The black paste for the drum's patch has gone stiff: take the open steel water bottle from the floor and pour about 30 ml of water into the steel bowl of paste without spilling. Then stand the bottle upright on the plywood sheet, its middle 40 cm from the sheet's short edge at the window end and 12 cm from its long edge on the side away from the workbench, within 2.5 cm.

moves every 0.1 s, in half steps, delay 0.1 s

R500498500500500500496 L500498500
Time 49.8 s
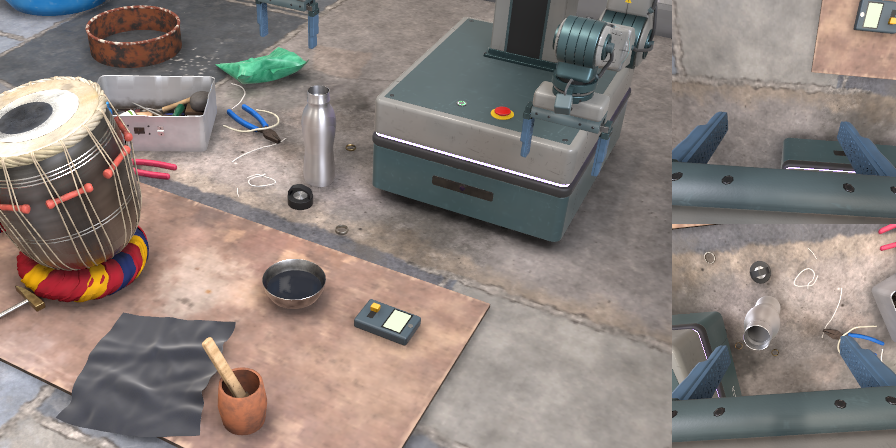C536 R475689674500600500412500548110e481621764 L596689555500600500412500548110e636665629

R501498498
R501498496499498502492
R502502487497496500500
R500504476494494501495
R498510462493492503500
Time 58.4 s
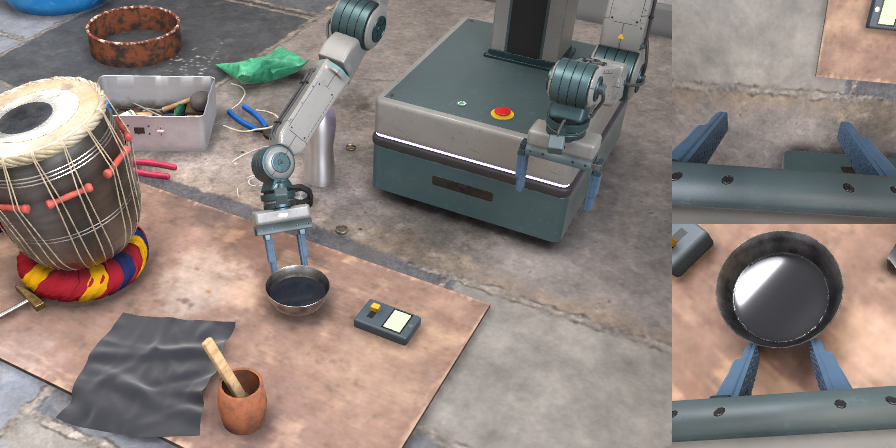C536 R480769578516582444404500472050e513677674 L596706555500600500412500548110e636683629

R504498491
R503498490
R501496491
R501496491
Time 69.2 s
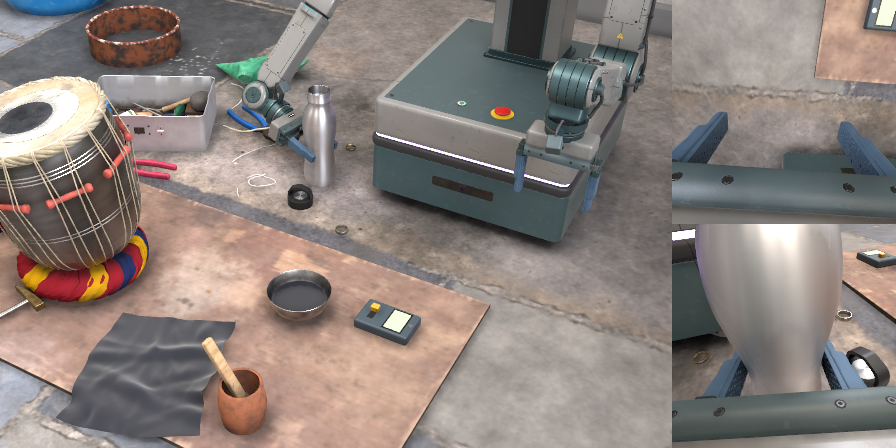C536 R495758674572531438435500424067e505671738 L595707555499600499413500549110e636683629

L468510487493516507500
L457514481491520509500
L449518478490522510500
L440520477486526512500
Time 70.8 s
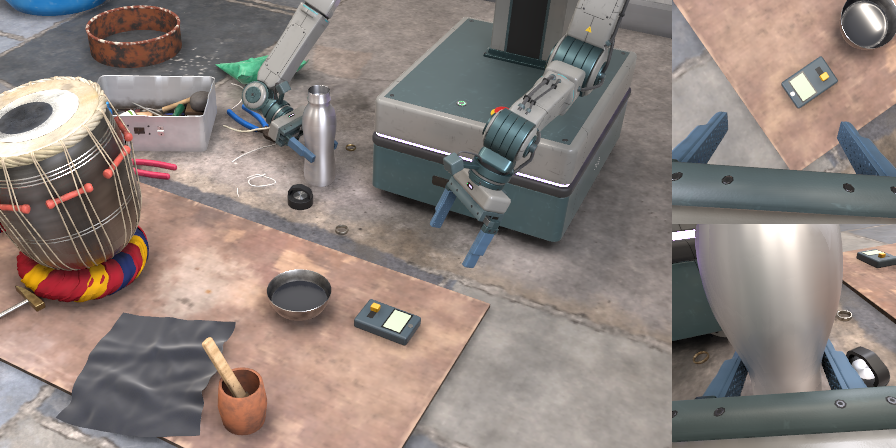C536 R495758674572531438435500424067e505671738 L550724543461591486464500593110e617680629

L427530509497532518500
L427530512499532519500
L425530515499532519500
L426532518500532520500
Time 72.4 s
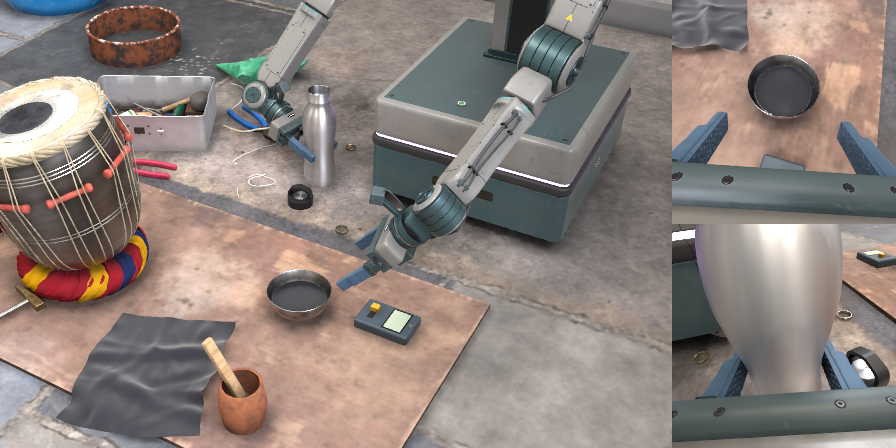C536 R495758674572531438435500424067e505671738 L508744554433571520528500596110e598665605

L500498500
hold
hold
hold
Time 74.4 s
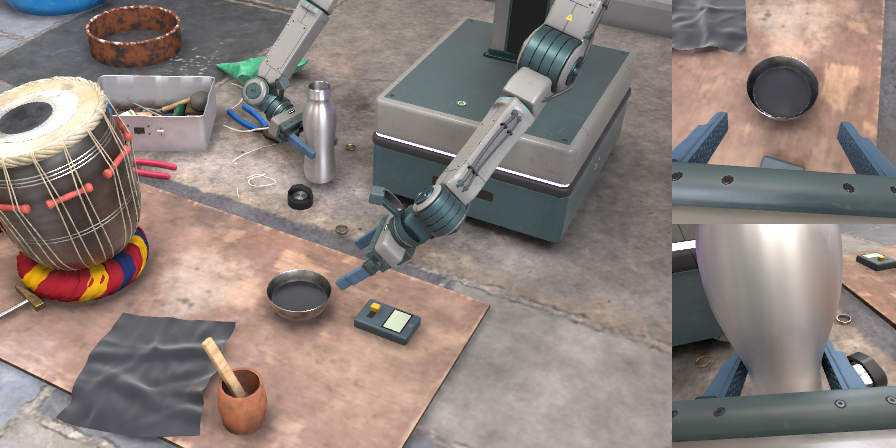C536 R495755674572531438435500424067e505670741 L508744554432571521529500596110e598665605

R498458499
R498454496
R495452494
R491450489
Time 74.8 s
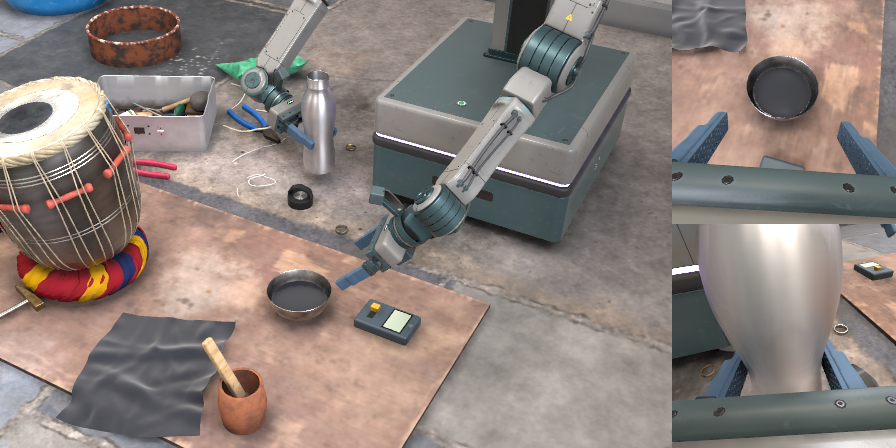C536 R494748673572531438435500424067e504667747 L508744554432571521529500596110e598665605

R486450482
R480450473
R476454465500502500500
R470458456500504500500
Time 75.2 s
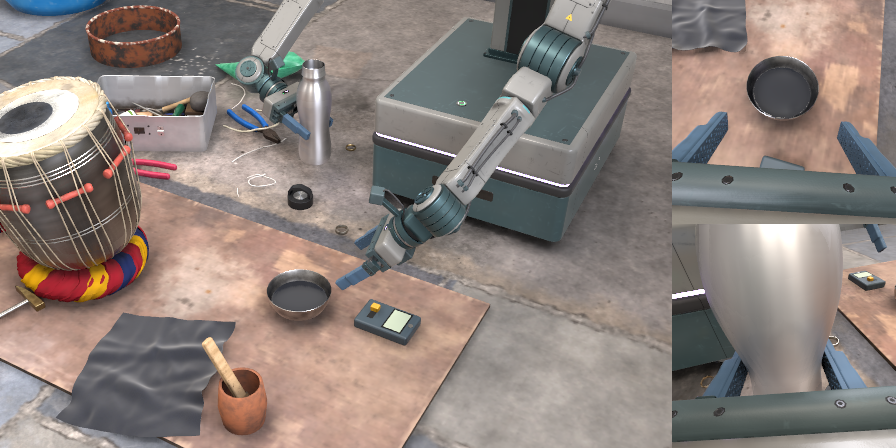C536 R492740670572531438435500424067e502664751 L508744554432571521529500596110e598665605

R464460447499506502500
R460466439499506502500
R458470435500508500500
R457476430498508499500
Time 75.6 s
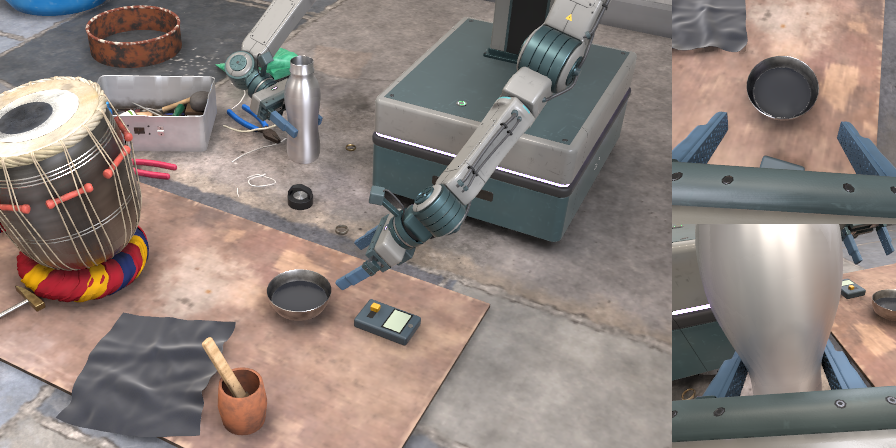C536 R485734660570531436432500426067e498663749 L508744554432571521529500596110e598665605

R458480428498510499500
R463484424498510499500
R465488426500512497500
R467490425500512497500
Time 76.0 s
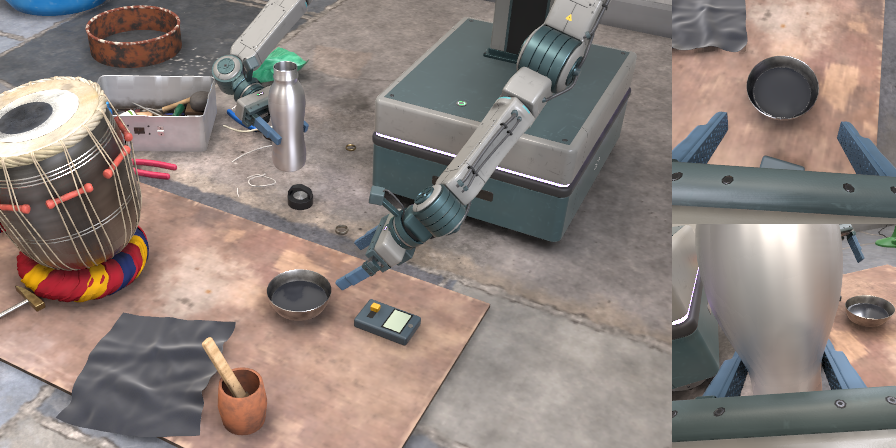C536 R478731647566530431428500431067e495666741 L508744554432571521529500596110e598665605

R469494426500512497500
R469498426498512499500
R469502426500512500500
R469502426500512503500
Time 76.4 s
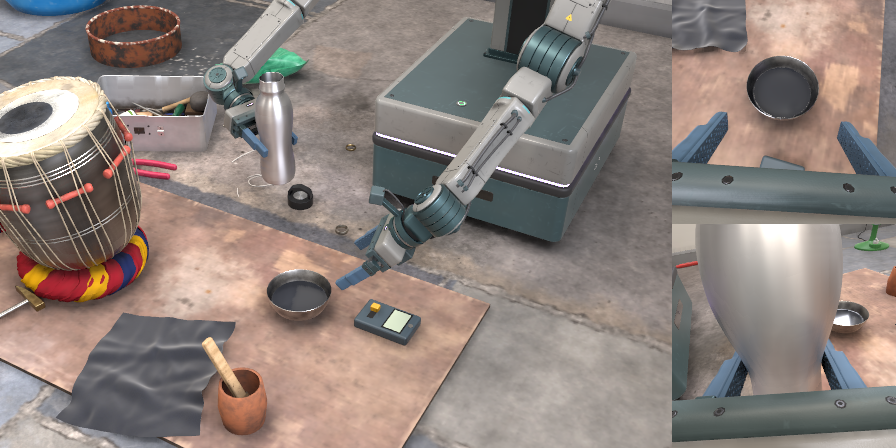C536 R472731634562528427423501436067e494669730 L508744554432571521529500596110e598665605

R470504425500512503500
R469508424501512506500
R469512424501512508500
R467514422504512512500
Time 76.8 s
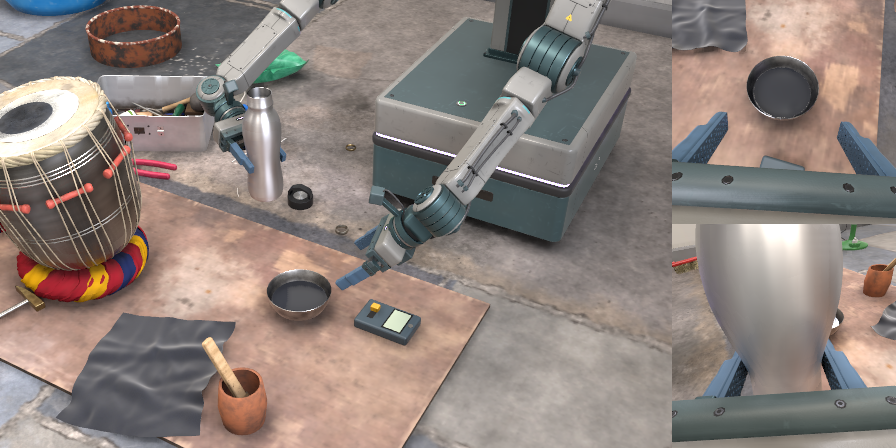C536 R466733620556530423419500442067e493672719 L508744554432571521529500596110e598665605

R464516423505510513500
R464518423506510516500
R463518424506508519500
R463518427508508520500
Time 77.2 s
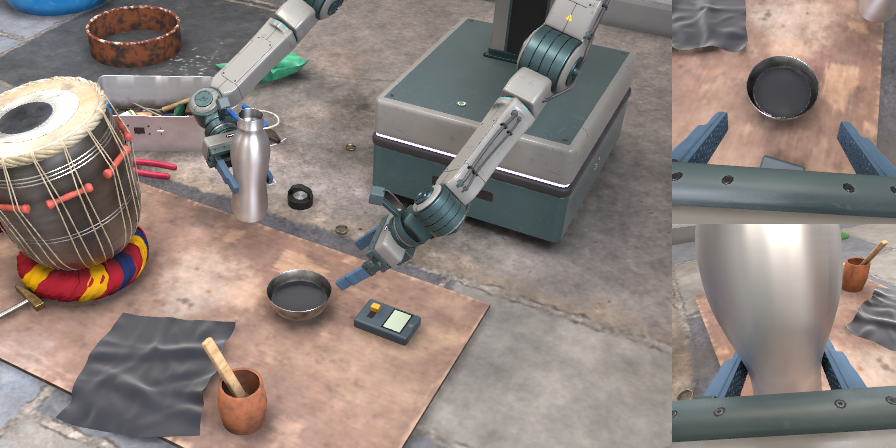C536 R460737606548537420415494447067e492673706 L508744554432571521529500596110e598665605

R464516430508508523500
R467514432508508523500
R469514436508506523500
R470512442510504524500
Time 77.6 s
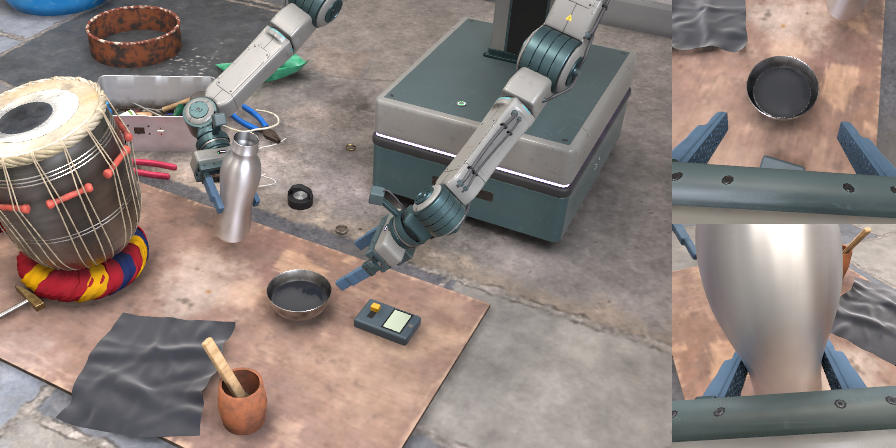C536 R454741594538547420414486450067e490672693 L508744554432571521529500596110e598665605

R474512447510504527500
R478508452510504527500
R479504458509502526500
R482502463509502526500
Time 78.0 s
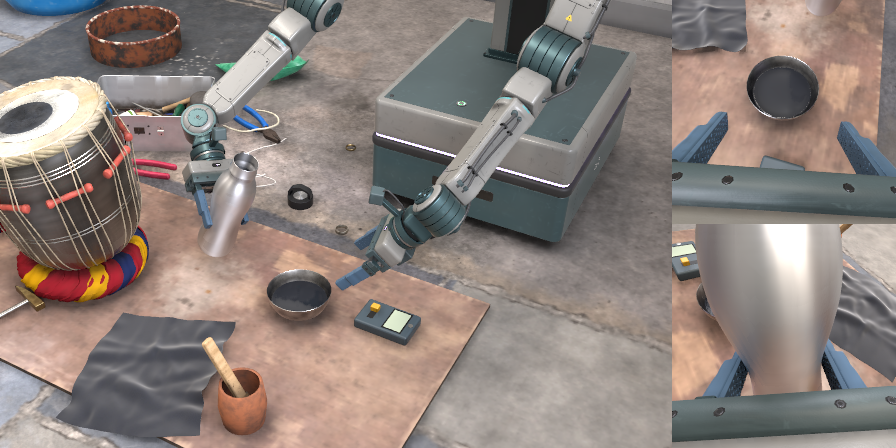C536 R449745584528557423416475451067e490670683 L508744554432571521529500596110e598665605

R483500468510500527500
R489500475511500525500
R490498476511500525500
R494500481509500526500
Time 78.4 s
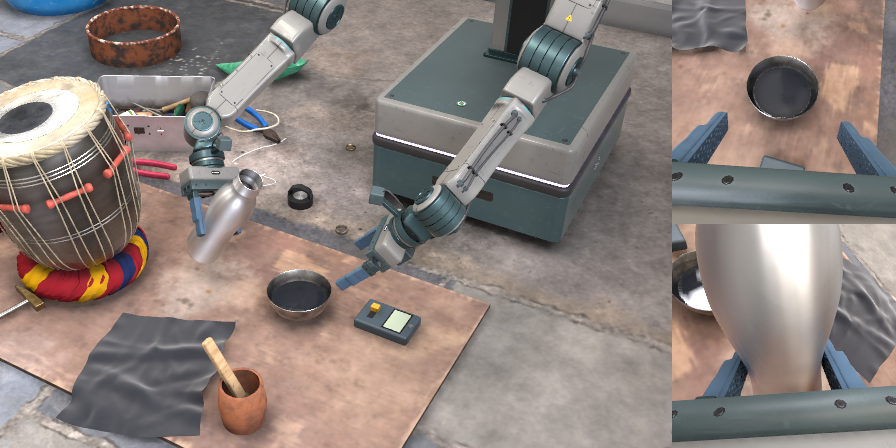C536 R446746578519566427421466449067e491670678 L508744554432571521529500596110e598665605

R495500487510500527500
R495502489510500527500
R497502490511500525500
R497504493510500524500
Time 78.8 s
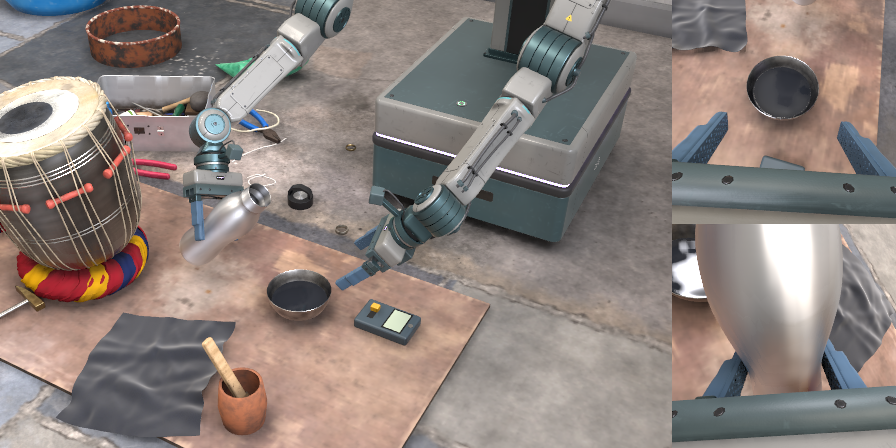C536 R445747576507573432427457446067e494671677 L508744554432571521529500596110e598665605

R501504496510500524500
R502506497509498526500
R501508498509500526500
R500510500510500524500
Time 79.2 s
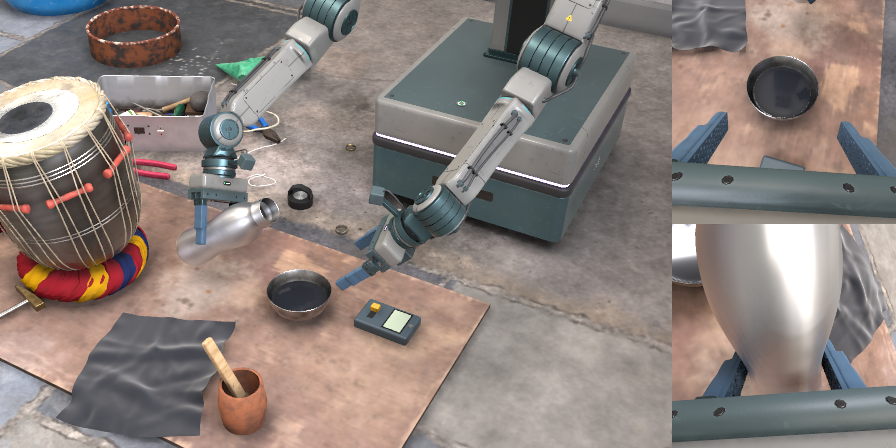C536 R445749575496577437435450443067e498672676 L508744554432571521529500596110e598665605

R502510501509500521500
R502510501508500520500
R502510501508500520500
R502510501507500517500
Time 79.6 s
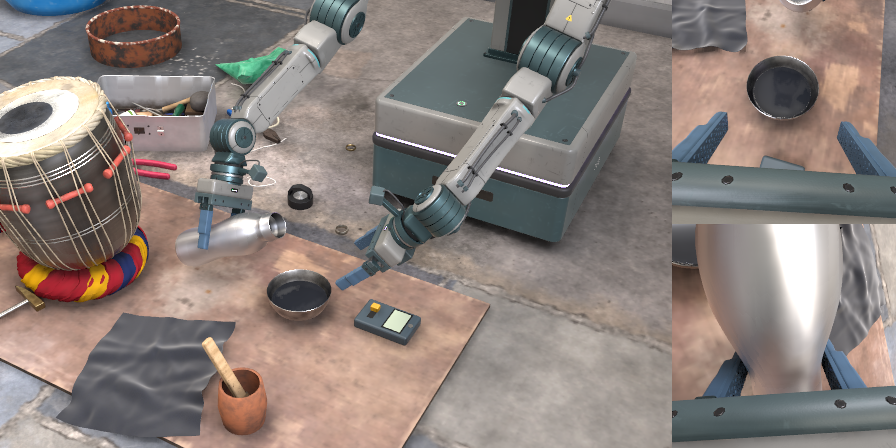C536 R445752575486580441442445440067e502674675 L508744554432571521529500596110e598665605

R500508500507500517500
R500506500506500516500
R502502501504500515500
R502502501504500512500
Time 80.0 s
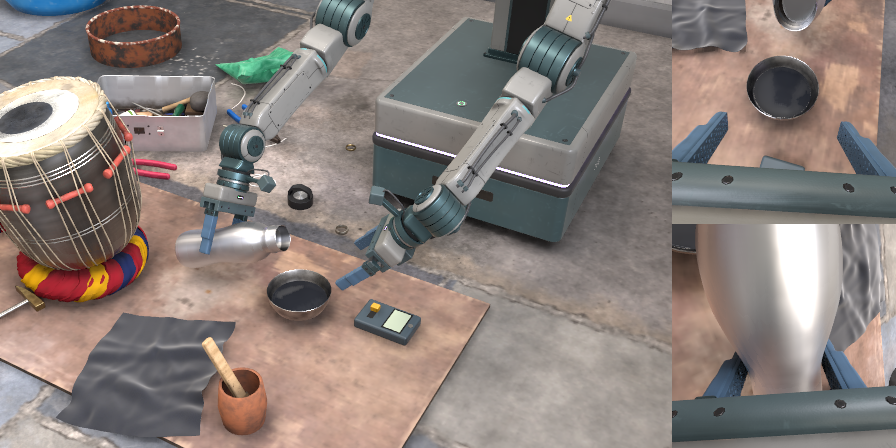C536 R445755575478580444448442437067e505674673 L508744554432571521529500596110e598665605

R502502501503500510500
R502500501503500507500
R502500501503500507500
hold
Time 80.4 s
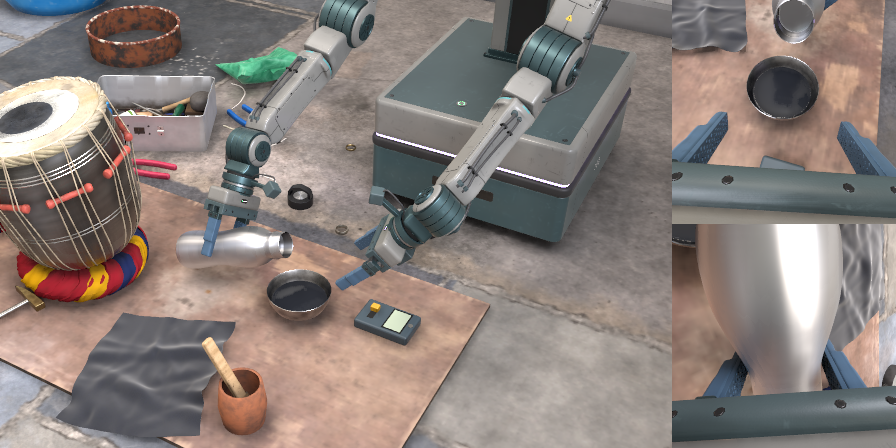C536 R445756575473580446451441436067e507675672 L508744554432571521529500596110e598665605

R500498500502500504500
hold
hold
hold
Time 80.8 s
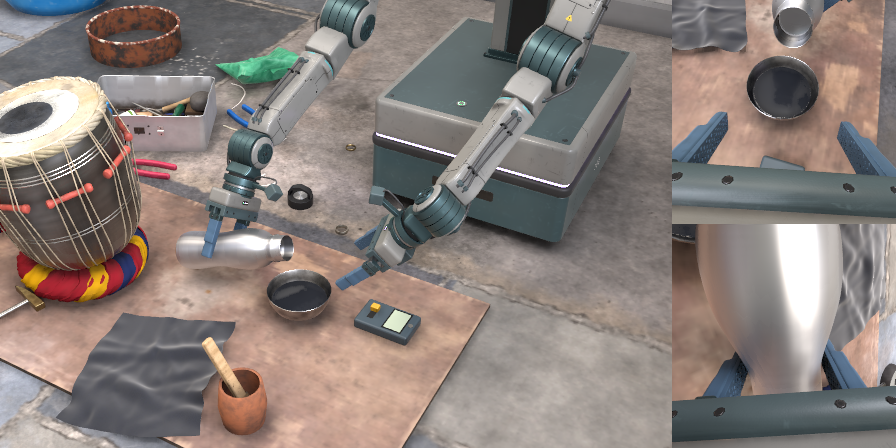C536 R445757575472580447452441435067e507675672 L508744554432571521529500596110e598665605

R502494501499500502500
hold
hold
hold
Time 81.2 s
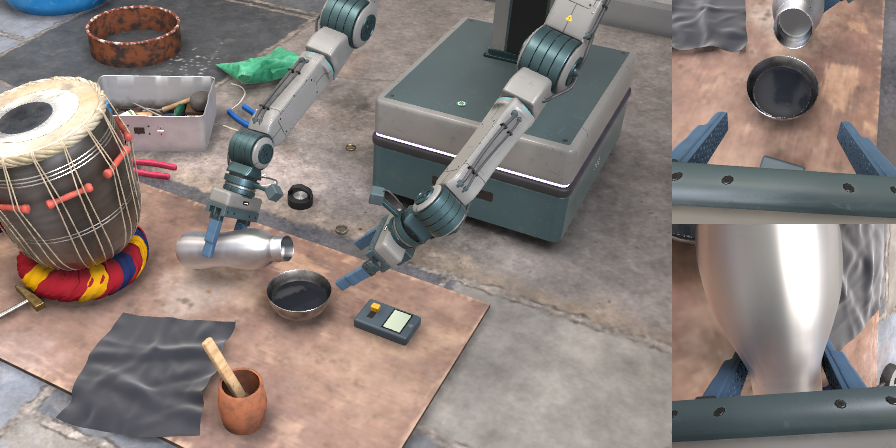C536 R445757575472580447452440436067e507675672 L508744554432571521529500596110e598665605

hold
R500494500500500503500
R500496500
R502496501502500504500
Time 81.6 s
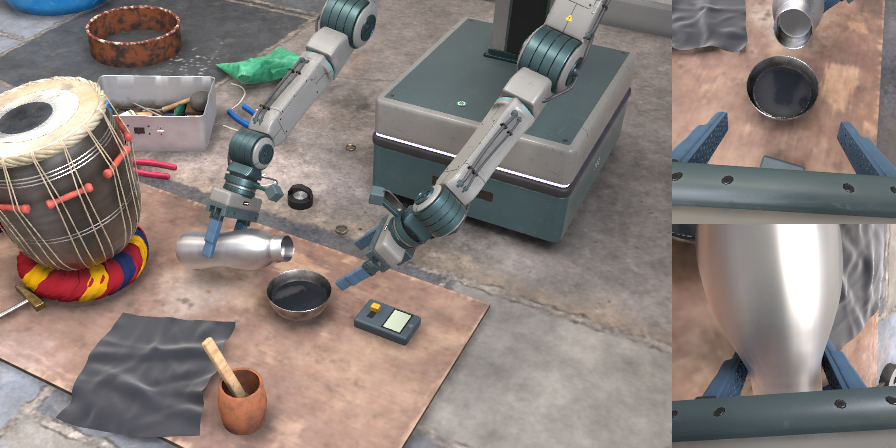C536 R445757575471580447453440436067e507675672 L508744554432571521529500596110e598665605

R503496500502500504500
R503496500501500506500
R501498498501500506500
R501500498501500506500
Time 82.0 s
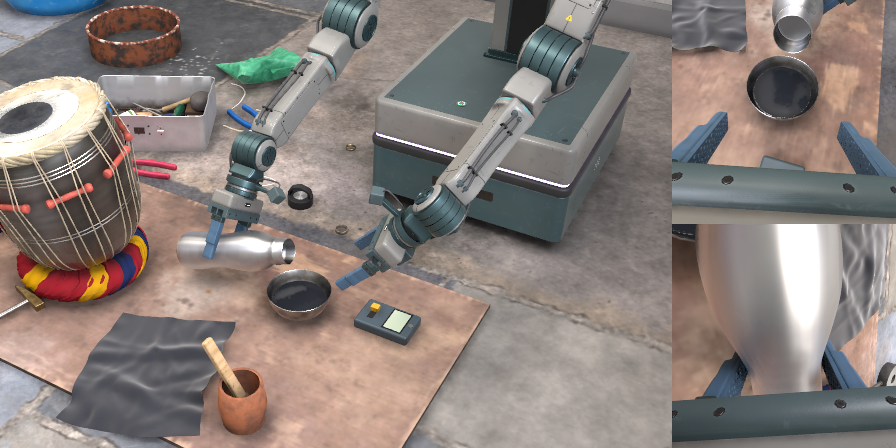C536 R445758575469580448454440435067e508675671 L508744554432571521529500596110e598665605

R501500498503500507500
hold
R502498501501500506500
R502498501501500506500
